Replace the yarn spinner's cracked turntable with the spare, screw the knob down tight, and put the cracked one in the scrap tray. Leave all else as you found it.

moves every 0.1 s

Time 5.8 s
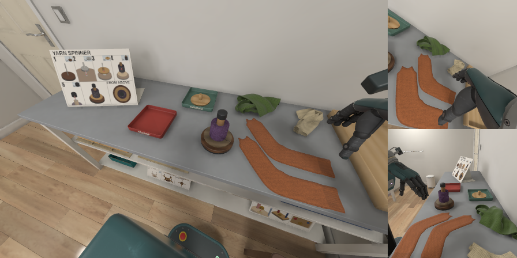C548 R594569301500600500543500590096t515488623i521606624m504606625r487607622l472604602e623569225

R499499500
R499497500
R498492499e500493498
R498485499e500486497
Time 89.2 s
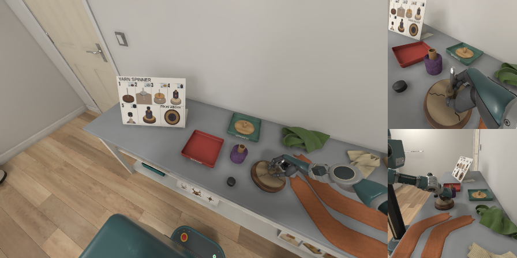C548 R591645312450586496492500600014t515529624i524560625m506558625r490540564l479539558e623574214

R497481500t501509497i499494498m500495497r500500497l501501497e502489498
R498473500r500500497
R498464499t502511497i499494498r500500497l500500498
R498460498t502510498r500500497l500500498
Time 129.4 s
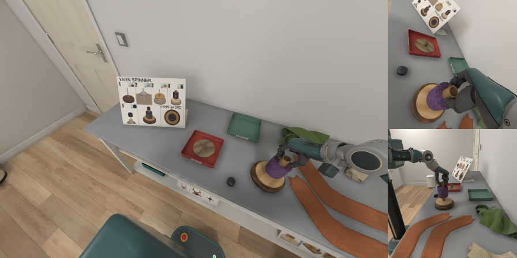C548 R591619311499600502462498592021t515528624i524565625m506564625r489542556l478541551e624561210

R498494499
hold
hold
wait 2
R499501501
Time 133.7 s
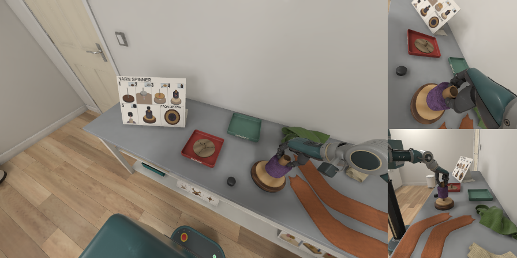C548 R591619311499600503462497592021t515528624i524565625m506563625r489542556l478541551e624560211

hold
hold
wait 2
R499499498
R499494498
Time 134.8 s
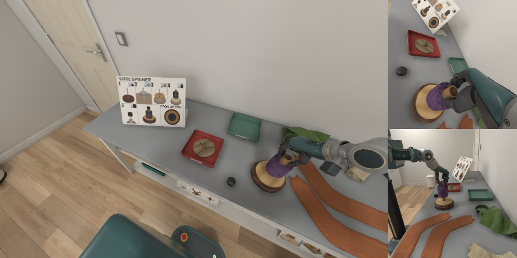C548 R591617311499600502462498592021t515528624i524565625m506564625r489542556l478541551e624560210

R499500499
R499501499
R499504499
R499505499
R498504499
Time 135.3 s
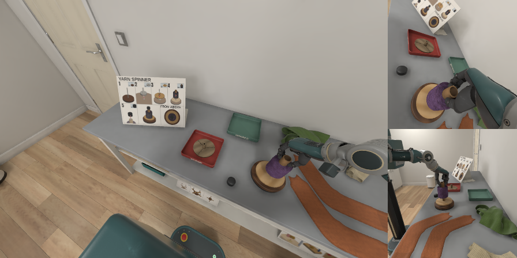C548 R591618311499600502462498592021t515528624i524565625m506563625r489542556l478541551e624560210

hold
hold
R499502500
hold
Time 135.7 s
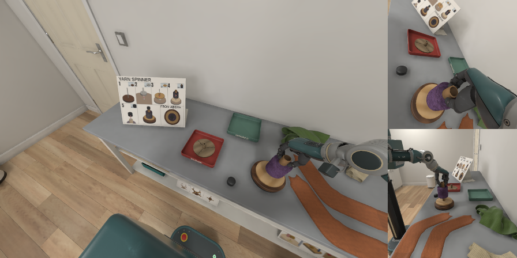C548 R591618311499600502462497592021t515528624i524565625m506563625r489542556l478541551e624560210

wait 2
R499504499
R499506499
R499507499
Rt500514496i499492498m501497499
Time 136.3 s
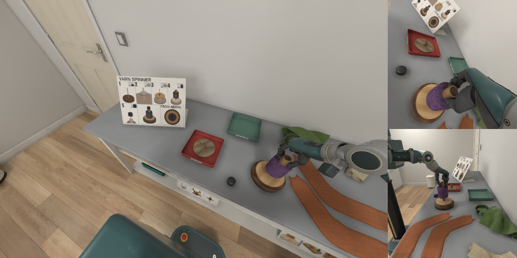C548 R592619311499600503462497592021t515528624i524565625m506563625r489542556l478541551e624560210

hold
hold
hold
R498502498
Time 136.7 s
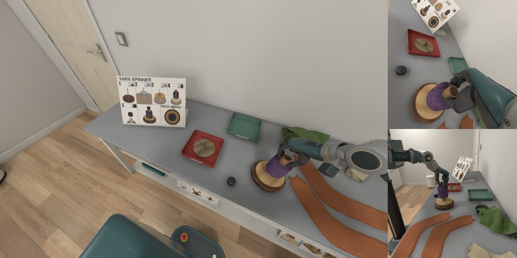C548 R592619311499600503462497592021t515529624i524565625m506564624r489542556l478541551e624560211

R498498499
R498495499
R498493499
Rt502513497m500495499
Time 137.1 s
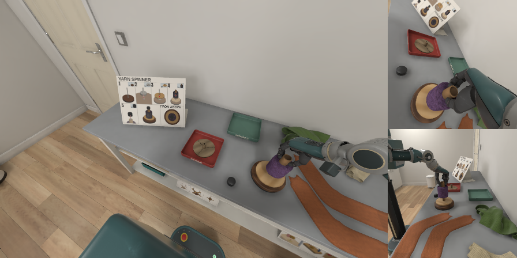C548 R591617311499600502462498592021t514529624i524565625m507564625r489542556l478541551e624560210

hold
R499498499
hold
hold
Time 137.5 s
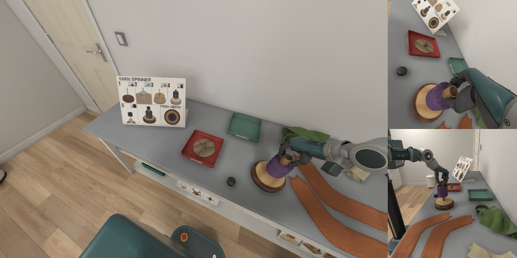C548 R591617310499600502462498592021t515529624i524566625m507564625r489542556l478541551e624560209

hold
R498498501502500498500
R498497502503500497500
R498497501
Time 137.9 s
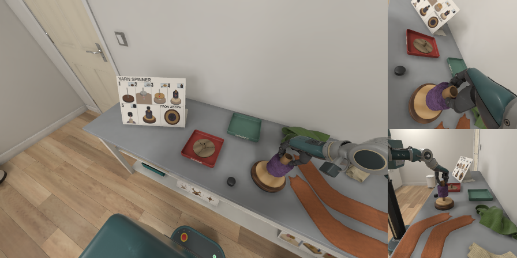C548 R591616311502600504462496592021t515529624i524566625m507564626r489542556l478541551e624560209

R498498500
hold
Rt503513497m499495498
hold
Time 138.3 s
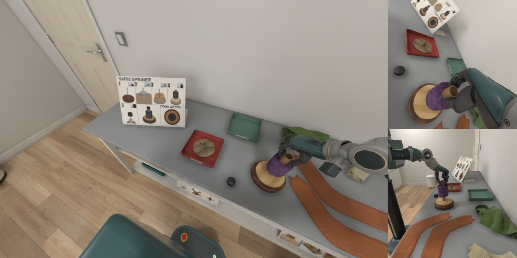C548 R591616311502600505462496592021t515529624i524566625m506564625r489542556l478541551e624560209

hold
R498502500
R498506500e501499501
R498508500e501500501
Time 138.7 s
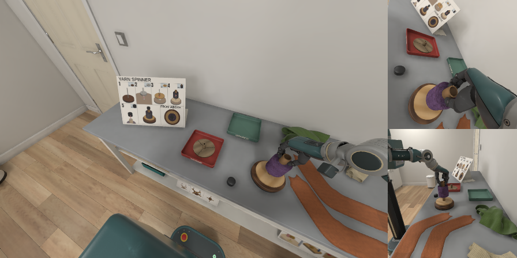C548 R591618311502600505462496592021t516528625i524566625m506563625r489542556l478541551e624560210

R498507500e501501501
R498504500e500501500
Rt500513496
hold
